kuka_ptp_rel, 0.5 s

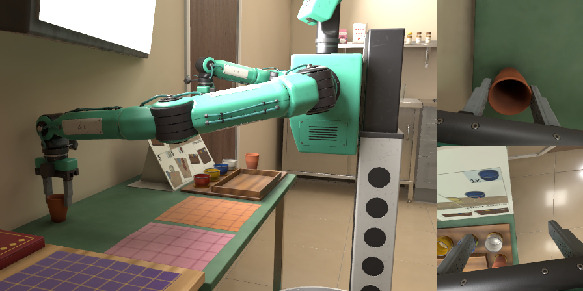R joints 89 57 -78 105 -87 101 -132, 563 -319 233, 0 0 -100, 0 -100 0, 110. L joints 78 42 -81 52 83 -84 -86, 746 457 60, 1 -1 -100, -100 10 -1, 56. Torso joints 551. Base. Camera -3 1444 423, 27 -95 -17, -96 -28 1

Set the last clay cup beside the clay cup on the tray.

R: PTP_REL {A1 0.01, A2 0.06, A3 0.02, A4 0.08, A5 0.01, A6 0.00, A7 0.03}
L: PTP_REL {A1 5.25, A2 3.04, A3 0.03, A4 8.43, A5 1.24, A6 -6.29, A7 4.43}
L: GRIP(45.9)
